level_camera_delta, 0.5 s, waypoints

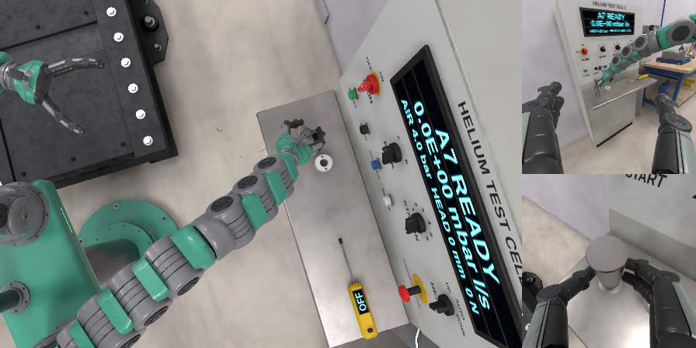R 121 1043 206, 40 68 61, 83 0 -55, 34, tips 0 -26 146, 12 24 147, -12 25 147. L -379 836 235, 96 7 -26, -26 13 -96, 126, tips 0 75 145, 12 -74 147, -12 -74 147. Camera 2007, 0 100 8, 100 0 0

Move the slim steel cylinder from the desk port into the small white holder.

R501463498500500500483t500515495i500490497m500489497 L500500500
